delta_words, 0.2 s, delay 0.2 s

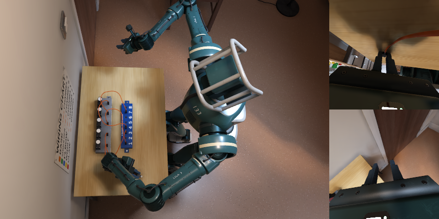R -57 1340 874, -60 71 37, 52 -1 86, 34. L 56 1489 206, 64 75 -19, 29 1 96, 12. Base. Camera 1505, 12 93 35, 99 -13 0

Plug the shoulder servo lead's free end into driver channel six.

R right 0 L up 26 tipaway 0 close 12 B500500500
